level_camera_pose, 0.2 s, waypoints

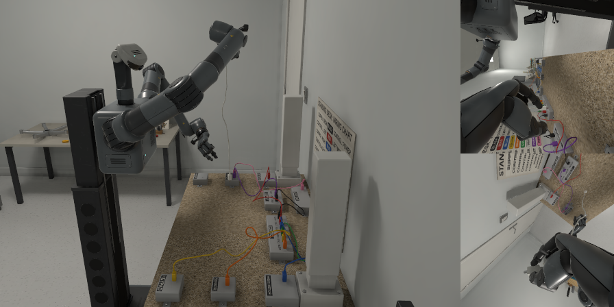R 20 81 1596, 12 -26 96, 13 96 24, 3, tips 15 32 123, 24 58 125, 6 45 63, -14 43 56. L -88 631 1723, 67 64 -38, 33 20 92, 14, tips 17 -25 124, 25 -68 125, 6 -43 75, -13 -40 67. Base. Camera 808, 0 34 94, 100 0 0
R505520649512474596513596524003t500500500i500500500m500500500r500500500 L478658681567564462533520592014t500500500i500500500m500500500r500500500 B500500500

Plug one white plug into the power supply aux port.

R505520649512474596513596524001t503509498i499491496 L478658681567564463533519592014i500499500r500500499
